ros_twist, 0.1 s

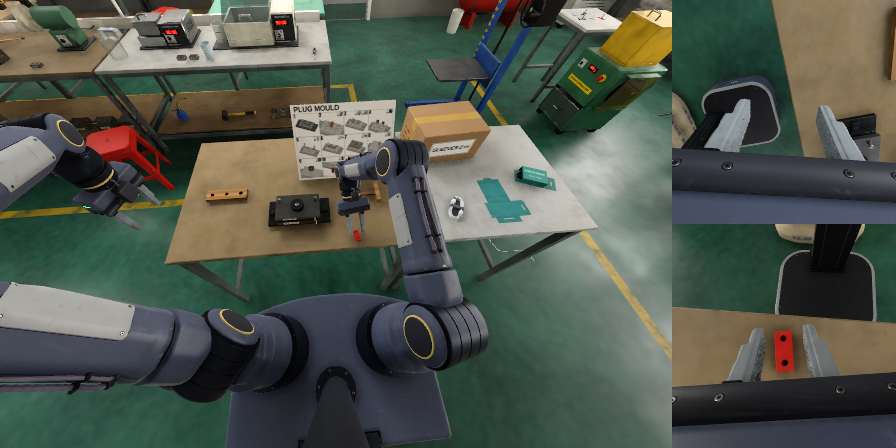R 431 -120 48, -70 -12 -71, -17 99 0, 36. L 387 444 314, 0 0 -100, 96 -30 0, 64. Base. Camera 40 -5 786, 50 -5 -86, -9 -100 0

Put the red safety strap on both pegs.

right_twist: {linear: {x: -0.004, y: -0.020, z: -0.006}, angular: {x: 0.00, y: 0.00, z: 0.00}}
right_gripper: {position: 0.036}
left_twist: {linear: {x: 0.000, y: -0.010, z: 0.000}, angular: {x: 0.00, y: 0.00, z: 0.00}}
left_gripper: {position: 0.064}
cmd_vel: {linear: {x: 0.000, y: 0.000}, angular: {z: 0.00}}
